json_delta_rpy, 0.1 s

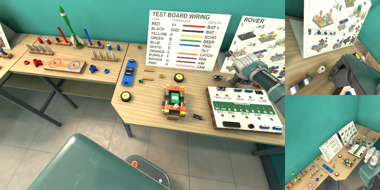R 744 -225 781, -1 0 -100, 77 -63 0, 0, tips 15 39 125, 16 57 126, 6 43 74, -10 41 66, -21 39 59. Base. Head 28 58. Camera 115 30 1354, 46 25 -85, 48 -88 0

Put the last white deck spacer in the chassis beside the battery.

{"arm": {"position": {"x": 4.5, "y": 6.4, "z": 11.4}, "rotation": {"roll": 0.0, "pitch": 0.0, "yaw": 3.1}, "grip": 0.18, "thumb": {"thumb_x": 0.0, "thumb_y": -3.8, "thumb_z": -0.4}, "index": {"index_x": -0.1, "index_y": 3.6, "index_z": -0.4}}}
